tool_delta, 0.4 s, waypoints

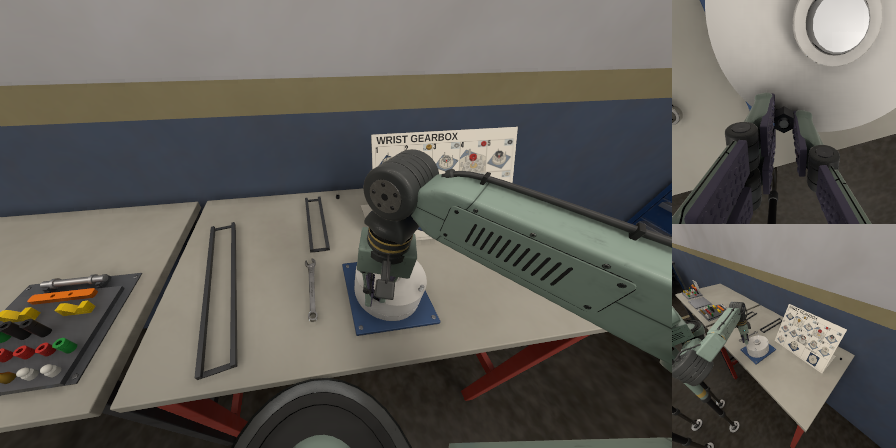R 79 394 237, 0 100 0, 98 0 -20, 12. Base. Head -8 42. Camera 488, 0 67 74, 100 0 0

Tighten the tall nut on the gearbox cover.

R503496499500500613488 B500500500 E501500
